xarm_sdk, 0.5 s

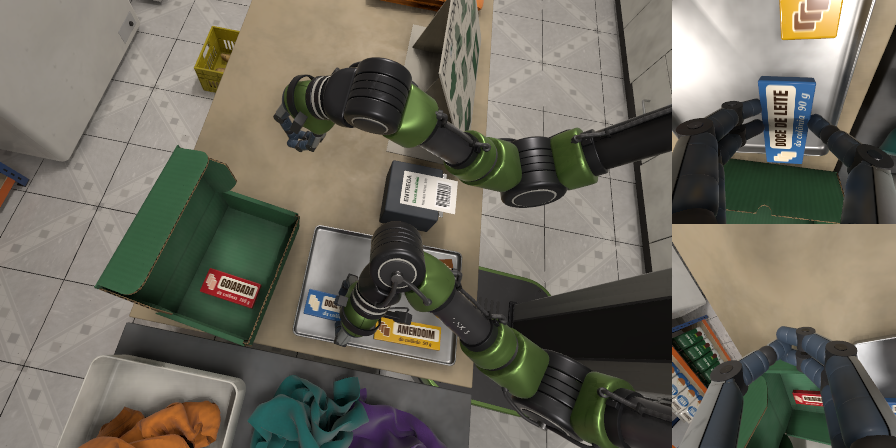R 723 -147 169, 29 -8 -95, -92 24 -30, 0, tips 0 -1 143, 12 2 144, -12 1 145. L 556 115 44, 17 -6 -98, 6 100 -5, 43, tips 0 32 145, 12 -29 146, -12 -27 146. Base. Camera 590 201 727, 3 -34 -94, -97 -24 5
right.set_servo_cartesian([723.0, -146.8, 168.8, -162.3, 0.0, -104.8])
right.set_gripper_position(0)
right.move_thumb(0.0, -1.2, 142.9)
right.move_index(11.5, 1.5, 143.8)
right.move_middle(-11.5, 0.6, 144.9)
left.set_servo_cartesian([556.2, 115.1, 44.0, -177.0, 9.7, 177.2])
left.set_gripper_position(289)
left.move_thumb(0.0, 31.9, 144.7)
left.move_index(11.5, -28.8, 146.4)
left.move_middle(-11.5, -27.1, 146.4)
base.move(0.0, 0.0, 0.0)

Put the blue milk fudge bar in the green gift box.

right.set_servo_cartesian([722.7, -146.7, 168.9, -162.3, 0.0, -104.8])
right.move_thumb(0.0, 18.0, 131.3)
right.move_index(11.5, -10.8, 137.5)
right.move_middle(-11.5, -14.0, 136.9)
left.set_servo_cartesian([585.9, 117.6, 102.5, -173.1, 14.5, 176.9])
left.set_gripper_position(191)
left.move_thumb(0.0, 16.7, 141.4)
left.move_index(11.5, -15.9, 143.3)
left.move_middle(-11.5, -15.1, 143.3)
base.move(-0.1, 0.0, 0.0)
